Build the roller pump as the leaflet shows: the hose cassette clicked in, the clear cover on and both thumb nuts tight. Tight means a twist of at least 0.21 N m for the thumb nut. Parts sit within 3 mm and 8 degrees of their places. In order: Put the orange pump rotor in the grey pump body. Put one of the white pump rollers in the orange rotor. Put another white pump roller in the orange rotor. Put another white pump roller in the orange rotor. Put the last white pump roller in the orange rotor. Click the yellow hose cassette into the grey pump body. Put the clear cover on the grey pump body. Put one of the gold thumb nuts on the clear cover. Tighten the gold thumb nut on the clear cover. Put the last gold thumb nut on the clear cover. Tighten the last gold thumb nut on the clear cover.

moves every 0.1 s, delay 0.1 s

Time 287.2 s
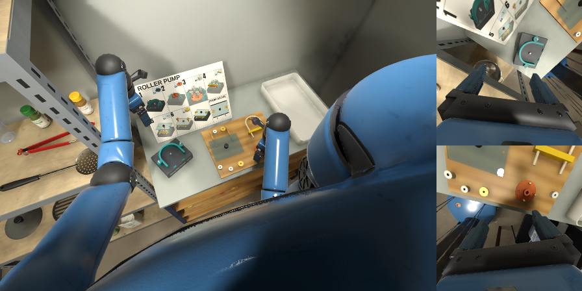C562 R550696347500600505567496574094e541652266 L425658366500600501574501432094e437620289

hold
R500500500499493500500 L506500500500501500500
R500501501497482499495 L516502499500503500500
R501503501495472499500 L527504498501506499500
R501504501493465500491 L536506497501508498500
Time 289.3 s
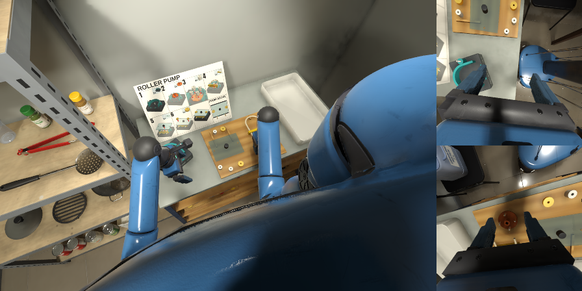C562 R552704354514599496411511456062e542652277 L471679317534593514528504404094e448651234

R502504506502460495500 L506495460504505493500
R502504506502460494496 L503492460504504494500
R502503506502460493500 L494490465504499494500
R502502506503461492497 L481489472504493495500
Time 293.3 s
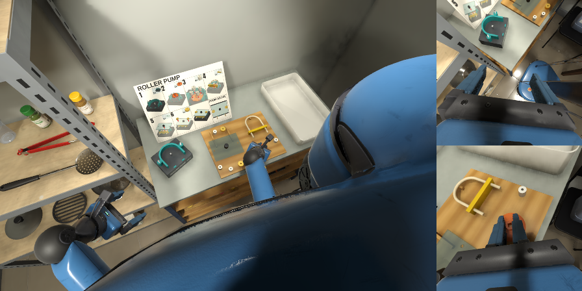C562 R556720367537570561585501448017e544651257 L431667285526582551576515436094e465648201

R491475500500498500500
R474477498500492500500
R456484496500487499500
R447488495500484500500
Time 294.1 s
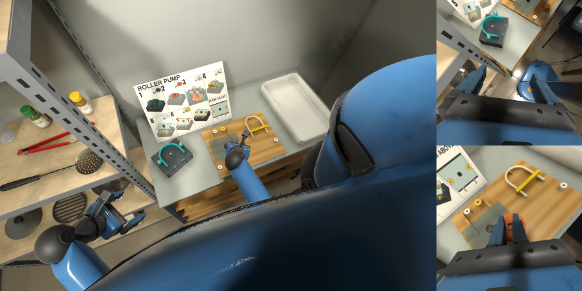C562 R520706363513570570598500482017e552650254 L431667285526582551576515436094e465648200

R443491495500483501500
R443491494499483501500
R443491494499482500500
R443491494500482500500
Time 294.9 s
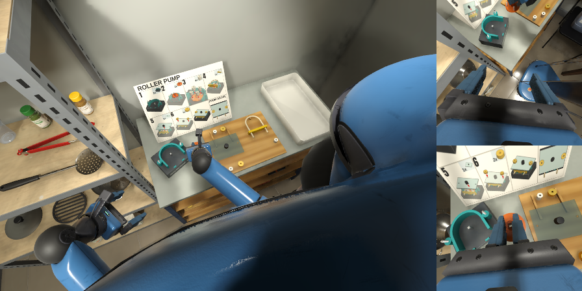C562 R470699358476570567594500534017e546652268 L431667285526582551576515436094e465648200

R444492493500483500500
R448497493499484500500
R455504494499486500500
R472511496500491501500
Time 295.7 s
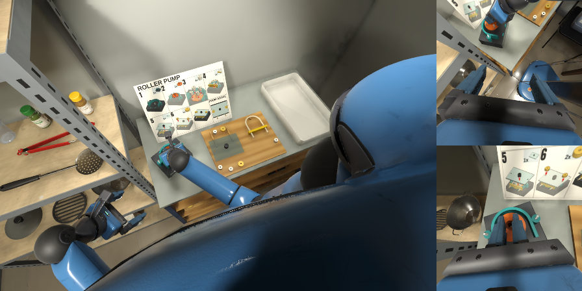C562 R444702354458570558582501558017e535652276 L431667285526582551576515436094e465648200

hold
hold
R499502500
R499504501
R499505501
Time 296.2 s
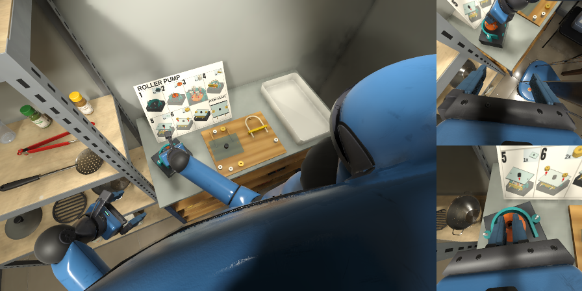C562 R444703354459570558582501558017e534652277 L431667285526582551576515436094e465648200

R500505500
R500505500
R500505500500499500500
R500505500
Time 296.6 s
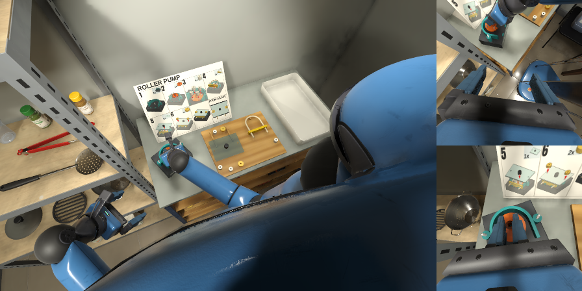C562 R443705355458570558581501558017e534652277 L431667285526582551576515436094e465648200

R500505500
R500506500
R500505500
R500505500
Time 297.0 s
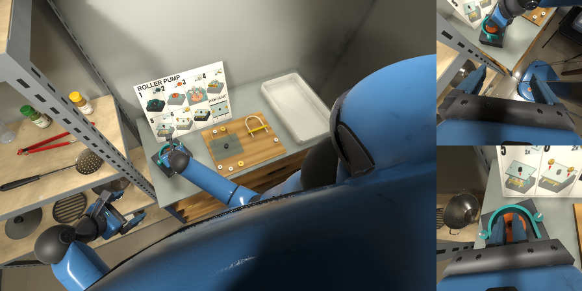C562 R443707355458570557581501558017e534652277 L431667285526582551576515436094e465648200

R500505500
R500505500
R500504500
R500502500
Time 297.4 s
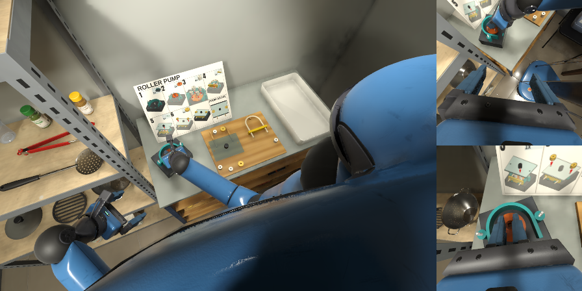C562 R444710355458570558581501558017e533652278 L431667285526582551576515436094e465648200

hold
hold
R500501500500500500514
R500501500500500500509
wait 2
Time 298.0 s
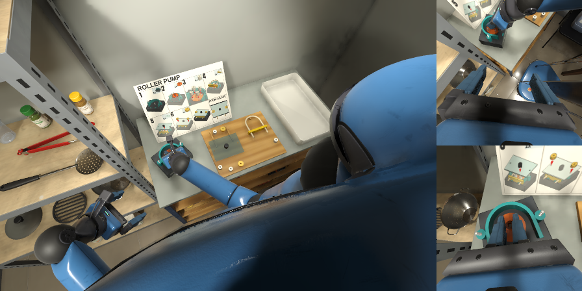C562 R443710355458570558581500558017e533652278 L431667285526582551576515436094e465648201

hold
hold
hold
hold
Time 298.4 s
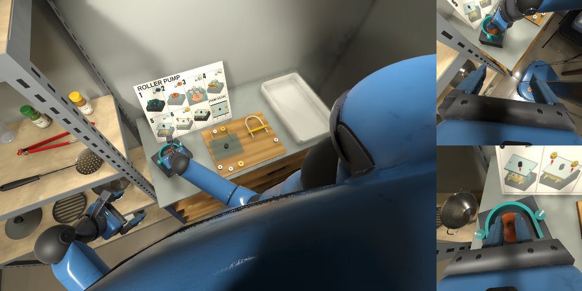C562 R444710355458570558581500558026e533652278 L431667285526582551576515436094e465648201

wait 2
R500488500
R502476501500501500504
R510473507500508500500
R520476515500515500500
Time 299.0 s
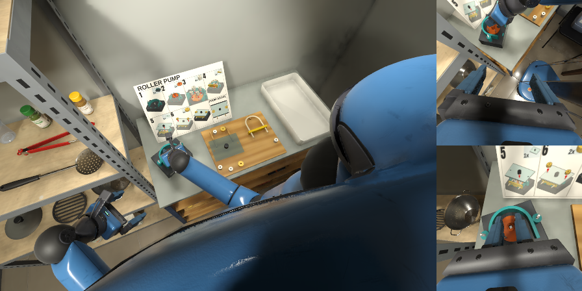C562 R445702356461570560584501554030e534652277 L431667285526582551576515436094e465648200

R531487523501523500500
R539500529501529500504
R542506530501531500500
R544508530502532500503
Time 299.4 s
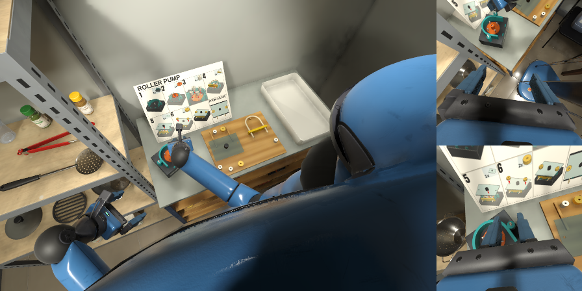C562 R461700368487569571599501517034e533652279 L431667285526582551576515436094e465648201

R544509529502532499500
R544509528501532499503
R543508528501532499500
R542509527501531499503
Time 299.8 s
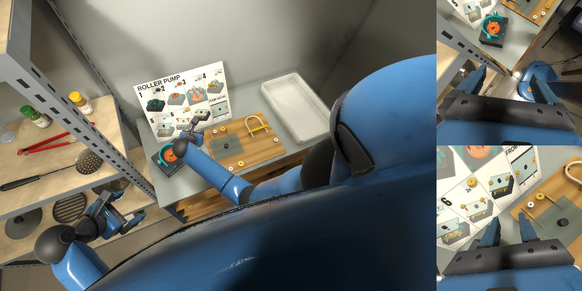C562 R481704380523568570595500469040e526650287 L431667285526582551576515436094e465648201

R540511524501529499500
R534513520501526499500
R523514513501518499500
R512513506500509500500
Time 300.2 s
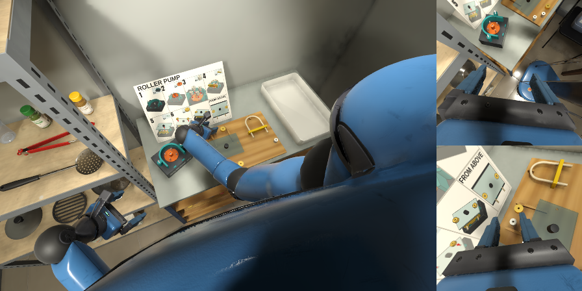C562 R496710389548567557577500436043e518645298 L431667285526582551576515436094e465648200

R505507502500503500500
hold
R500500500500500500500
hold
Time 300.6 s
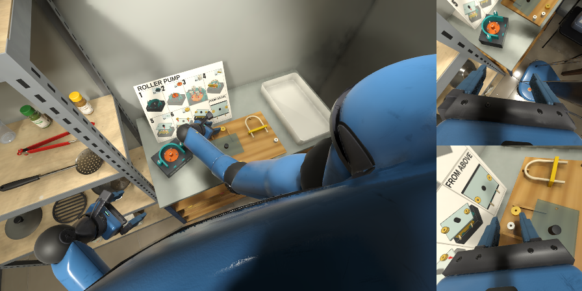C562 R497712390549566556575500434043e517644300 L431667285526582551576515436094e465648201

R500500500
R500502500500500500494
R502511503
R503519505500500500489
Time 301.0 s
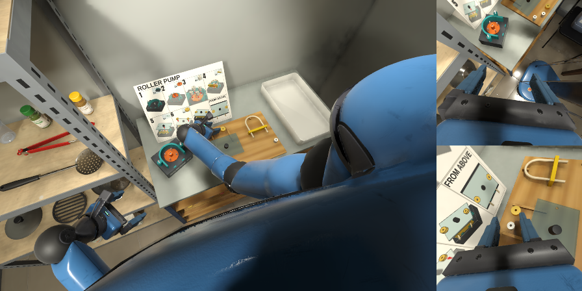C562 R497714390549566556575500434043e516643302 L431667285526582551576515436094e465648200

R502519504
R501515502
R501509500
hold
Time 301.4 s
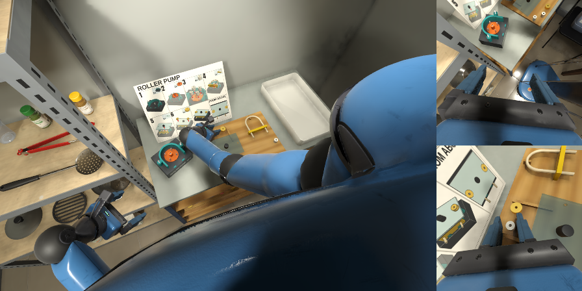C562 R498721391549566556575500434032e513641305 L431667285526582551576515436094e465648200

hold
R500500499500500500468
R500500500
hold
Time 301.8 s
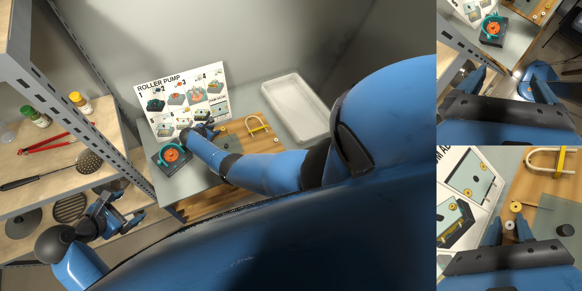C562 R498721391549566556575500434032e513641306 L431667285526582551576515436094e465648201

hold
hold
hold
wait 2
R500485500
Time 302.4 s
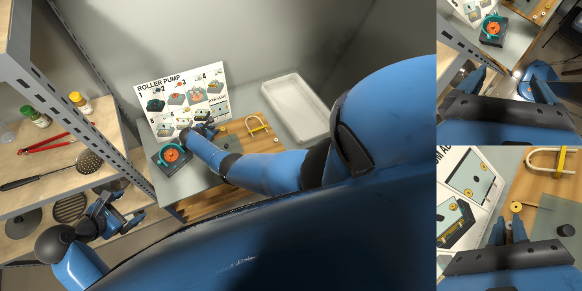C562 R498721391549566556575500434019e513641306 L431667285526582551576515436094e465648200

R497472498500499500500
R485470490500493500500
R472473481500487500500
R463478475500484500500
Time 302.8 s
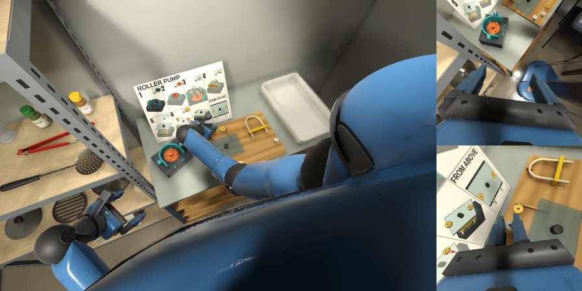C562 R491709387543567561581500442019e519646296 L431667285526582551576515436094e465648200

R459483473500482500500
R458486473500481500500
R458487473501481500500
R458486473501481500500
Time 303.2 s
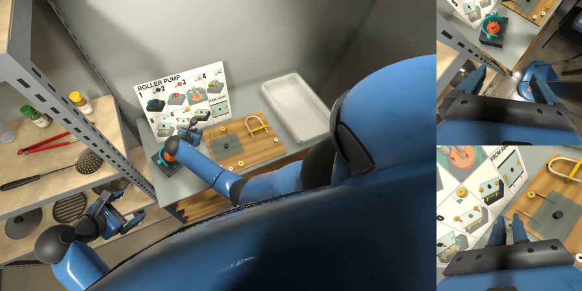C562 R473702375525566571594500467019e522649287 L431667285526582551576515436094e465648201

R458486472500482500500
R458487472500482500500
R459490472500482500500
R462500474500483500500
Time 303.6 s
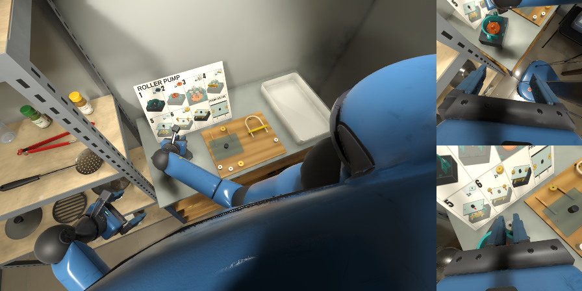C562 R454696362504566575600500494019e523650282 L431667285526582551576515436094e465648201

R468511479500485500500
R481517488500491501500
R493518495499497501500
R499511499
